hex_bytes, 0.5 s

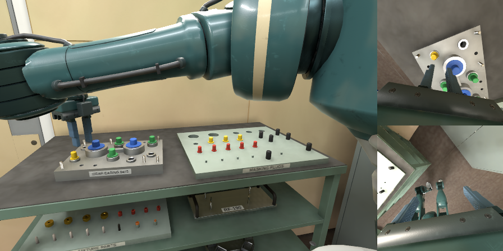R 583 43 437, 0 100 0, 94 0 -35, 110. L -308 202 537, 0 100 0, 45 0 89, 28. Base. Camera 292, 0 29 96, 100 1 0

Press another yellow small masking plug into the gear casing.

800800800800800800000435C327A8800800800BDB800800800
